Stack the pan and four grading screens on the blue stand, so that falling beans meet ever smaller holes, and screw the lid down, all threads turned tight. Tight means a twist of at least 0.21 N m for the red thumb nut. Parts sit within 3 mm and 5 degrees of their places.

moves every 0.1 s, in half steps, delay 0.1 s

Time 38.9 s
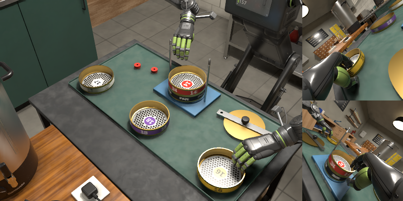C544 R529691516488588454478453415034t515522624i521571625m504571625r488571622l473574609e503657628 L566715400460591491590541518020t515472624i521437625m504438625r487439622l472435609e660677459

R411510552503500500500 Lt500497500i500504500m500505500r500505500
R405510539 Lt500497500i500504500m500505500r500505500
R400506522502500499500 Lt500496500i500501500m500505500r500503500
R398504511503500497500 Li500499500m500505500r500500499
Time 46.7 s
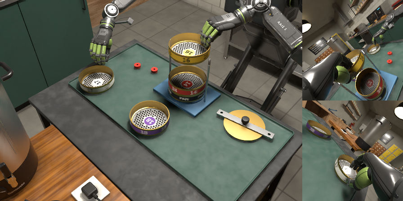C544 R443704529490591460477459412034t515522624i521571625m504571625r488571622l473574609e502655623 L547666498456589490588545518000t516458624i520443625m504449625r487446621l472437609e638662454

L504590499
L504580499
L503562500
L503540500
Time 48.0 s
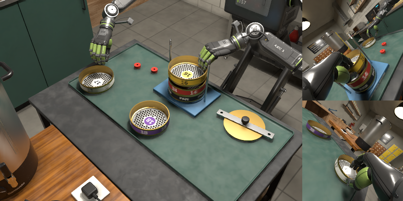C544 R443704529490591460477459412034t515522624i521571625m504571625r488571622l473574609e502655623 L547690498454588490587547518000t516459624i522443625m504449625r487446621l473437609e649678459

L503508500
L503506500500500500500
L506504501
L506502501500500497500
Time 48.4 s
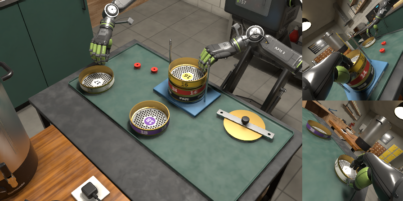C544 R443704529490591460477459412034t515522624i521571625m504571625r488571622l473574609e502655623 L547693497453588490586548518000t516459624i522443625m504449625r487446621l473437609e651679460

L506500501501500494500
L506500501502500493500
L504498502501500494500
L501500502500500497500t496484493i499510497l499502500
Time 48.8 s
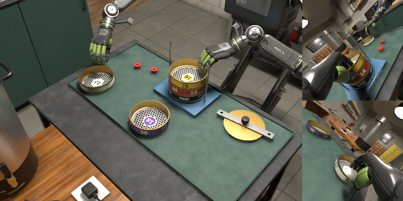C544 R443704529490591460477459412034t515522624i521571625m504571625r488571622l473574609e502655623 L548694498457590491588544518000t516458624i522443625m504449626r487446621l473437609e650679460

L500500500
hold
L500500500500500503500l500503499
hold
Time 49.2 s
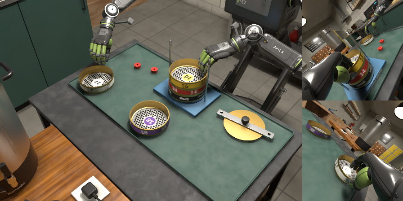C544 R443703529490591460477459412034t515522624i521571625m504571625r488571622l473574609e502655623 L548694498458591492589543518000t515458624i521443625m504449625r487446621l472437609e649678460

hold
hold
L503496500
hold
hold
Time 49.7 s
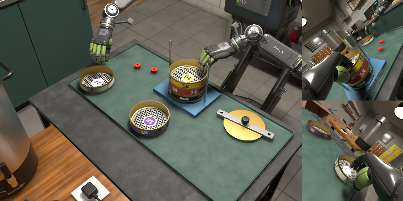C544 R443704529490591460477459412034t515522624i521571625m504571625r488571622l473574609e502656623 L547694498458590492588543518000t515459624i521443625m504449625r487446621l472438609e649678460

hold
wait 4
R504514502 L503498500500500500500t497488495i500507497m501505497r500501500l500501500
R504530502 Lt499497499i500502499m500501499r500501500l500501500
R504538502 Lt500501500i500499500m500499500r500499500l500499500
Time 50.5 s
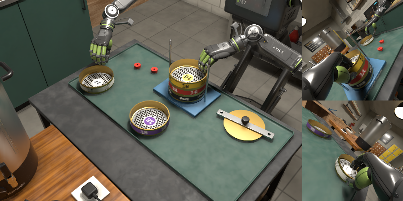C544 R443706529490591460477459412034t515522624i521571625m504571625r488571622l473574609e502656623 L547694498458590492589543518000t515459624i521442625m504449625r487446621l472438609e649678460

R503536500 Lt500503500i500497500m500497500r500496500l500497500
R501530502 Lt499505500i500495500m500493500
R503520500 Lt499518500i500484500m500483500r500485500l500488501
R503510500 Lt499518500i500486500m500487499r500487501l500489500
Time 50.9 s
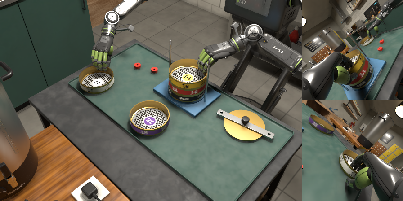C544 R443714529490591460477459412034t515522624i521571625m504571625r488571622l473574609e503661621 L547693498458590492588543518007t515463624i521438625m504444625r487443621l473435609e649678460

Lt500512500i500493500m500488500l500493500
Li500501500r500495500
hold
Lr500498500
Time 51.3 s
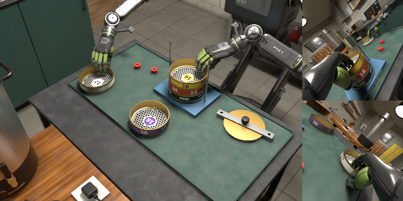C544 R443715529490591460477459412034t515522624i521571625m504571625r488571622l473574609e504662621 L547694498458590492588543518034t515478624i521429625m504429625r487429621l473426609e649678460

hold
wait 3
Rt500504501i500496500m500495500r500495500l500495500 L503478497
L503454497
Ri500496500m500495500r500495500l500495500 L504426499500498500500
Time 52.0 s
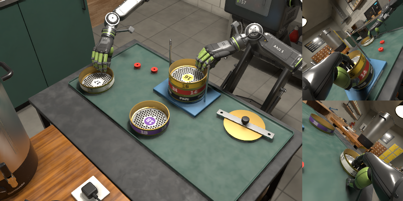C544 R443715529490591460477459412030t515524624i521569625m504569625r488569622l473571609e504662621 L548691497458590492588543518034t515478624i521429625m504429625r487428622l473426609e648678459

R503496500t500505500i500496500m500495500r500495500l499500500 L504402502500496497500
R503496500t500506500i500496500m500495500r500495500l500501500 L503390503502494493500e441432481
Rt500506500i500496500m500495500r500495500 L503388500504492492500
Rt500505500i500496500m500495500r500495500 L508390491505490491500
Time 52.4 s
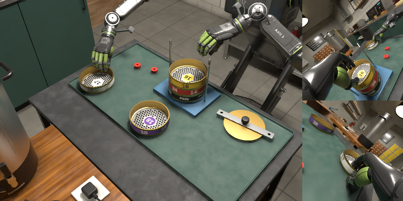C544 R443714529490591460477459412021t515529625i521565625m504563625r488563622l472570609e504662621 L548673498460591491589541521034t515478624i521429625m504429625r487428622l473426609e640668456

Rt500506500i500496500m500495500r500495500 L516396479504488489500
Rt500506500i500495500m500495500r500494500 L531412456504488489500
Rt500506500i499500500m500495500r500500499 L544436433506488488500
Rt500506500i500501500m500494500 L554464415505488491500
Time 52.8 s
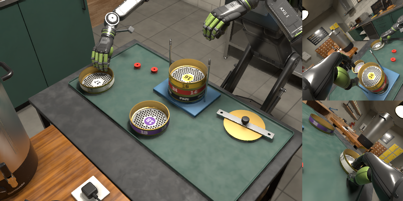C544 R443714529490591460477459412007t515537625i521560626m504557626r488558623l473571609e504662621 L552650491469595492590532531034t515478624i521429625m504429625r487428622l473426609e633652453

Rt500506500m500499500 L556484408504488492500
Rt500503498i500497499m500499498r499500500 L556494408505490491500
Rt501509495i500492498m500497497 L555498409504490489500
Rt502515493i499489497m500493497r500499500l500499500 L553500407502490490500
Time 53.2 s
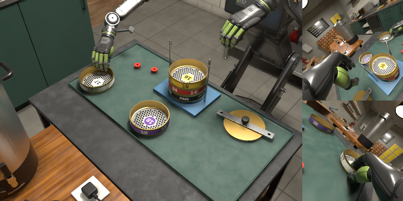C544 R443714529490591460477459412002t515542624i521561625m504556626r487559621l473571609e504662621 L564647471477597493589524539034t515478624i521429625m504429625r487428622l473426609e649650451

Rt502516493i500490497m500493497r501498499 L553504407504490492500
Rt501514494r501498499 L555514409505490491500
Rl500499500 L554530415504488489500e564500509
L542560435504488489500e559508512
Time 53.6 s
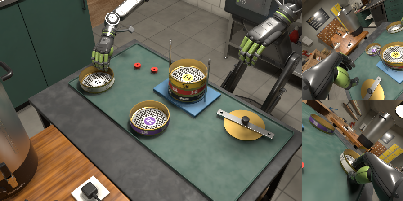C544 R443715529490591460477459412000t516544623i521559625m504555625r488558621l473570609e504662621 L576650451484599495587516546034t515478624i521429625m504429625r487428622l473426609e664650451

L527586457504488489500
Ri499490496l500499500 L512600477504488489500
L502604493502488490500
R501496502500500500500 L500608500504490492500
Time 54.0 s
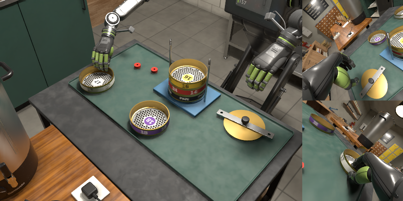C544 R443715529490591460477459412000t516544623i521559625m504555625r488558621l472569609e503662621 L581669443493600497584507555034t515478624i521429625m504429625r487428622l473426609e674653454

L500606503504490492500
L501600502502492493500
L502590499501494494500
L503566500500496497500
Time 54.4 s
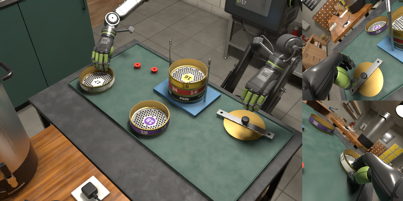C544 R443715529490591461477459412000t516543623i521558625m504555625r488558621l472569609e503662621 L581692443499600499580501560034t515478624i521429625m504429625r487428622l473426609e676660456

L501540502
R503496500t499514494l500499500 L501518502500500500500
hold
hold
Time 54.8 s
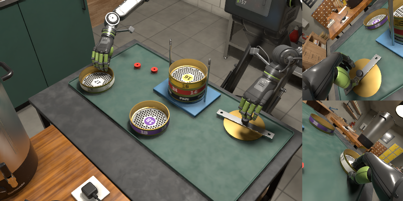C544 R443715529490591461477459412000t516543623i521558625m504555625r488558621l472568609e503662621 L581700443500600500579500561034t515478624i521429625m504429625r487428622l473426609e676663457

hold
Ri500490496r500498499l500499500
Rt500515494
Ri499489496m501494497 L501498502
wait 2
R501494502
R501488502
R501478502
R503466500
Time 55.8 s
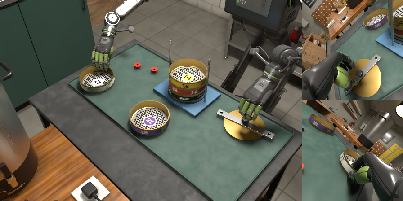C544 R443714529490591461477459411000t516543623i520558625m504554625r488558621l472568609e503662621 L580700443500600500579500561034t515478624i521429625m504429625r487428622l473426609e676663457

R507448499
R515434496t499515494l501499500e493456516
R529420494
R545414492
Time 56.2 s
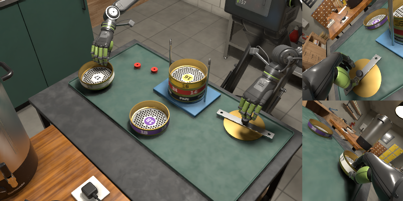C544 R444706529490592461477460411000t516543623i520558625m504554625r488558621l472568609e502655624 L580700443500600500579500561034t515478624i521429625m504429625r487428622l473426609e676663457

R555410489
R561412486
R563412485
R561414483e505448516 L501498502
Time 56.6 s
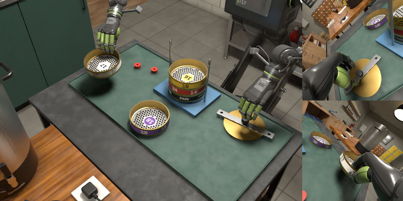C544 R455687526490591461477460411000t516543623i520558625m504554625r488558621l473568609e503643631 L580700443500600500579500561034t515478624i521429625m504429625r487428622l473426609e676663457

R563414485t498515494m500495498l499499500e505446509
R565414485
R571420486
R578424485
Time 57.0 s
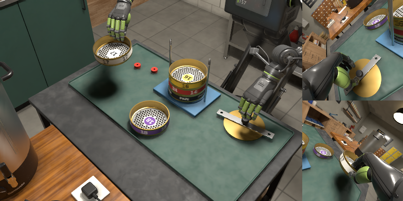C544 R468669523490591461477460411000t515543623i520558625m504554625r488558621l473567609e504632634 L580700443500600500579500561034t515478624i521429625m504429625r487428622l473426609e676663457

R583436484
R589444482
R594456480
R600468477497500500500e501472486
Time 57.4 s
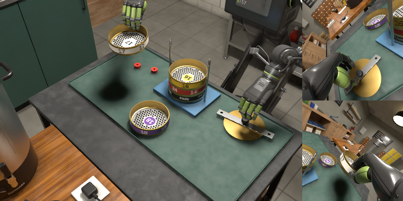C544 R483657519490591461477460411000t515543623i520558625m504554625r488558621l472567609e505625635 L580700443500600500579500561034t515478624i521429625m504429625r487428622l473426609e676663457

R602482479e499476477
R603492481e497480471
R604500479e495484463
R603502478e494486451
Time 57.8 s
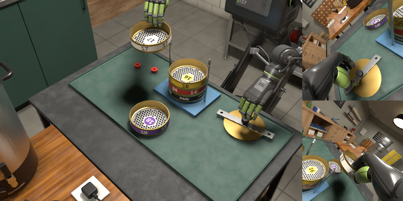C544 R507651514490591460477459412000t515543623i520558625m504554625r488558621l472567609e505620630 L581700443500600500579500561034t515478624i521429625m504429625r487428622l473426609e676663457

R599500479e494484445
R594500480e498478440
R584500483498498501500t497514494l500498500
R565498485
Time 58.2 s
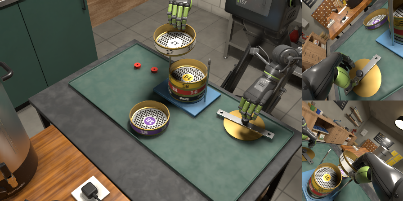C544 R528652509490591460477459412000t515543623i520558625m504554626r488558621l472567609e504616619 L580700443500600500579500561034t515478624i521429625m504429625r487428622l473426609e676663457

R545496492497500500500
R530496496
hold
R504496502
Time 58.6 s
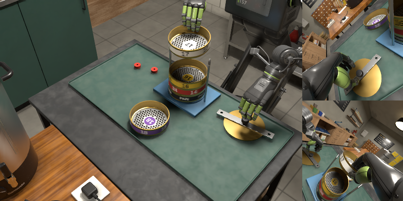C544 R539652506490591460477458412000t515543623i520558625m504554626r488558621l472567609e505614610 L581700443500600500579500561034t515478624i521429625m504429625r487428622l473426609e676663457

hold
hold
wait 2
R499496506
R498498507
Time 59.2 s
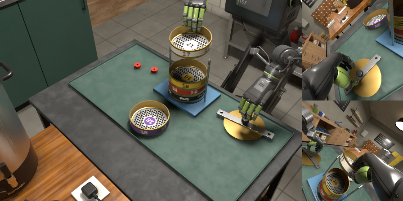C544 R540652506490591460477459412000t515543623i520558625m504554626r488558621l472567609e505614609 L581700443500600500579500561034t515478624i521429625m504429625r487428622l473426609e676663457

hold
hold
hold
R501506502494500505500i501489496m500496498l499498499
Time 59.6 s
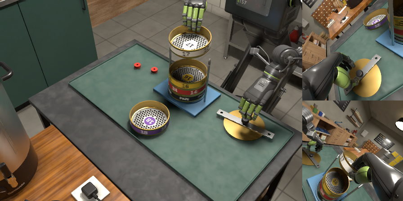C544 R539653506490591460477459412000t515543623i520558625m504554626r488558621l472567609e504614610 L581700443500600500579500561034t515478624i521429625m504429625r487428622l473426609e676663457

R503518503491500508500
R503538503489500509500
R501556504489500509500e488544489
R501574504e487552487
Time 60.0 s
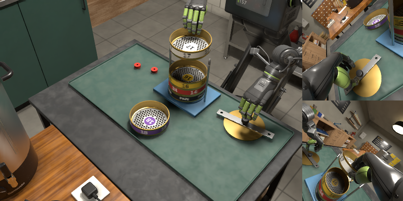C544 R539657506486588455479453414000t515543623i521558625m504554626r488558621l472566609e503618609 L581700443500600500579500561034t515478624i521429625m504429625r487428622l473426609e676663457

R501580504496500501500e490560485
R500572503
R500558503
R501538504
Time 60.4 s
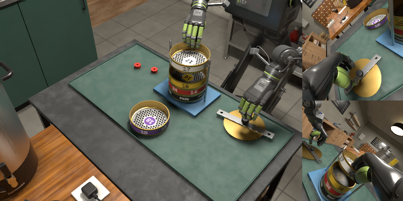C544 R539674506485587453480451415000t515542623i522558625m504554626r488558621l472566609e501630606 L581700443500600500579500561034t515478624i521429625m504429625r487428622l473426609e676663457

R503522503
R503508503
hold
Rl501499500
